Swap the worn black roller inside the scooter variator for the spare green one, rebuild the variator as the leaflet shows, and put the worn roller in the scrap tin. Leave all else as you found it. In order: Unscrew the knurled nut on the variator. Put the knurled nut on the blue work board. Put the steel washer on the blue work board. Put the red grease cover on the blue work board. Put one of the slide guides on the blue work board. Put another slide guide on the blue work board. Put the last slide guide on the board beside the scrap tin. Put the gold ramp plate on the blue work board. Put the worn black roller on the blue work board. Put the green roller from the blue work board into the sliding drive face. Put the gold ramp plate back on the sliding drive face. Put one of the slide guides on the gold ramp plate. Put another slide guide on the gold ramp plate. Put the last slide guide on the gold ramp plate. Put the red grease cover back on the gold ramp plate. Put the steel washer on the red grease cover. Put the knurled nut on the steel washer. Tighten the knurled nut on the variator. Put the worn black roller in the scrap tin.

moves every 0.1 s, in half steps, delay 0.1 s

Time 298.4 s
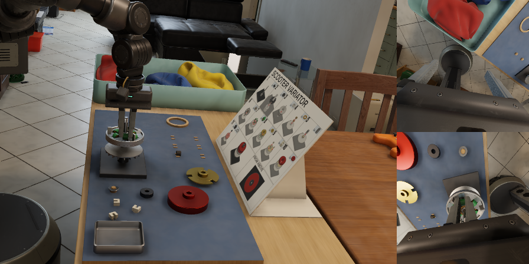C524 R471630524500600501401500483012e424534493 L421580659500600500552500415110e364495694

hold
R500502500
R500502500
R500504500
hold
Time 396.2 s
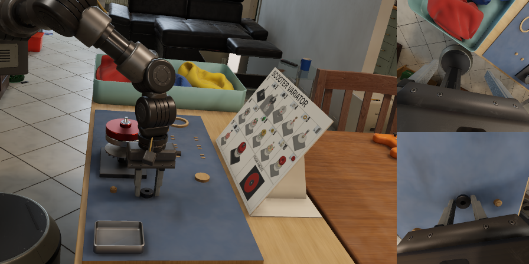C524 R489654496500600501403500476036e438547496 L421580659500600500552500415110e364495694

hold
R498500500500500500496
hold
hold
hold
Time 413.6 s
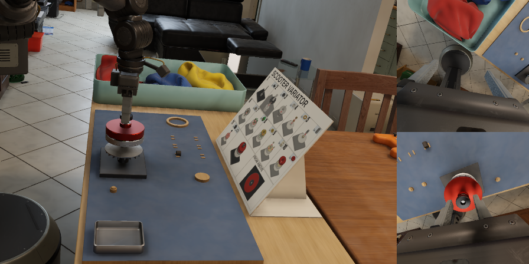C524 R469621532499600501506501400047e423520502 L421580659500600500552500415110e364495694

hold
R500500500500500500495
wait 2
R500498500500500500495
R500498500500500500495
R500500500500500500495
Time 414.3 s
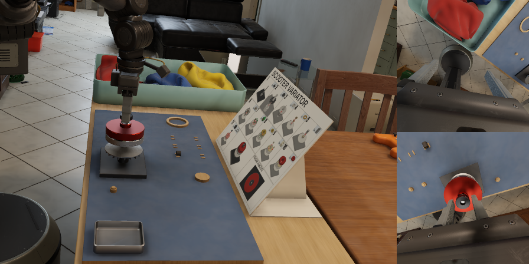C524 R469620532499600501506501400037e423520502 L421580659500600500552500415110e364495694

R500500502500500500495
R500500502500500500495
R498500500500500500495
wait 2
R498500500500500500495
hold
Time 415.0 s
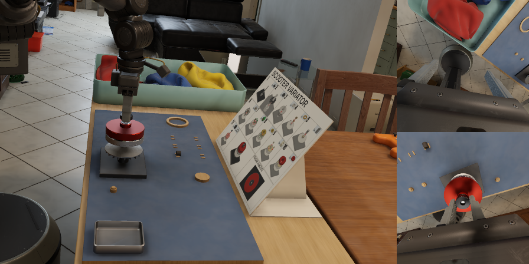C524 R469621532499600501506501400031e423520502 L421580659500600500552500415110e364495694

hold
R500500500
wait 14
R500500500500516500500
R500500500500548500500
R500500500500572500500
R500500500500580500500
R500500500500580500500
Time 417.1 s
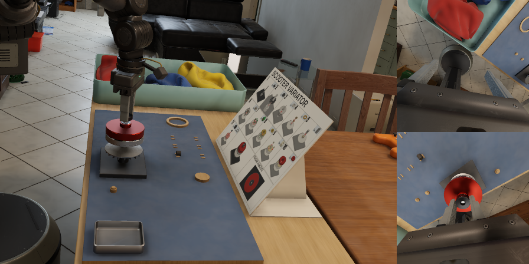C524 R469621532500600501475501403031e423521501 L421580659500600500552500415110e364495694

R498500500500578500500
R498500500500580500500
R498500500500580502500
R498500500500580502500
R498500500500580500500
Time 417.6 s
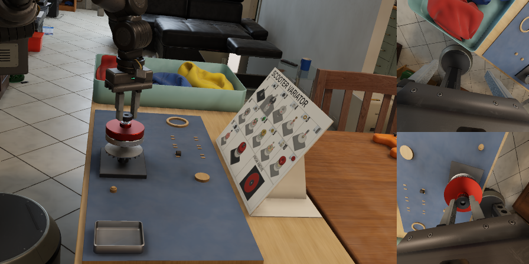C524 R469621532500600501416501446031e423523499 L421580659500600500552500415110e364495694

R500498500500580500500
R500498500500580502500
R500498500500580500500
R500498502500580500500
R500498502500580500500
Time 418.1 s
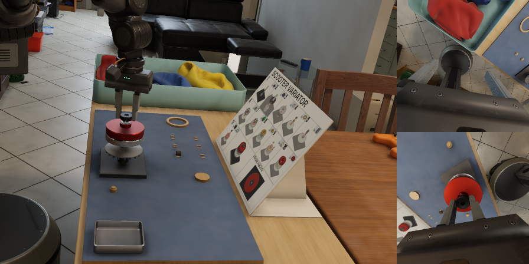C524 R469621532501600501402500518030e423525498 L421580659500600500552500415110e364495694

R500498500500580500500
R500498500500580500500
R500498500500580500500
R500498502500580500500
R500498502500580500500
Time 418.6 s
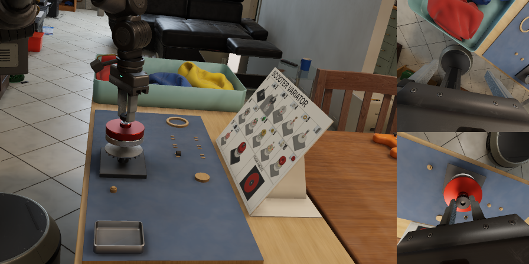C524 R469621532501600500440500580030e423527497 L421580659500600500552500415110e364495694

R500498502500580500500
R500498502500562500500
R500498500502528500500
hold
R500498500500500500500
